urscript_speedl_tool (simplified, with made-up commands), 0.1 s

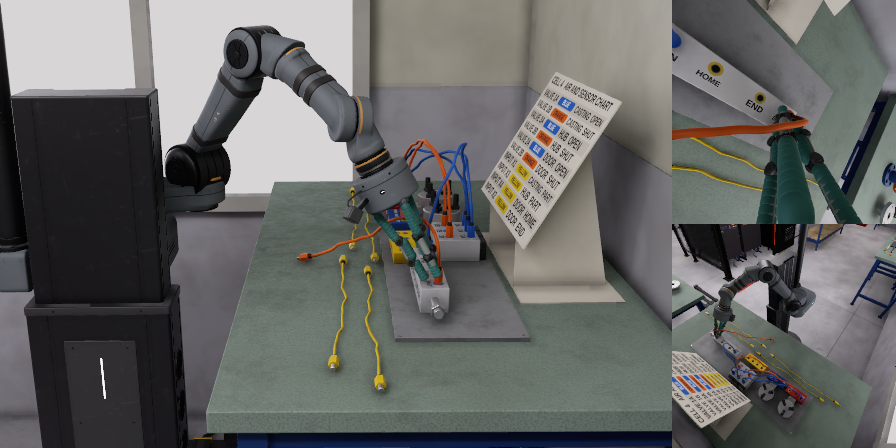R 162 504 1375, 47 88 -9, 87 -48 -13, 18. Base. Camera 1444, 0 29 96, 100 1 0

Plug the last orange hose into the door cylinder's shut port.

speedl(in_tool([0.000, 0.000, 0.000, 0.02, -0.01, -0.01]), a=5)
rq_move(198)
set_base([0.000, 0.000, 0.00])
